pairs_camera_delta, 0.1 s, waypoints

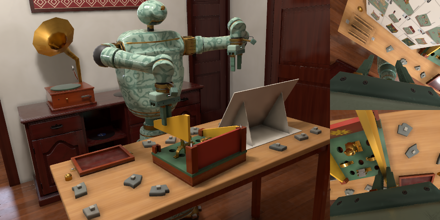R 5 45 1068, 6 96 29, -80 22 -56, 9. L 375 -221 1469, 6 96 29, -62 26 -74, 62. Base. Camera 555, -6 -96 -29

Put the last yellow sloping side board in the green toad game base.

R: position x=+0 y=+9 z=+4 rotation rx=-0.4 ry=+0.8 rz=+0.2 grip=-9 | L: position x=+0 y=+0 z=+0 rotation rx=+0.2 ry=+0.0 rz=+0.1 | base forward=+0 left=+0 turn_left=-0.1
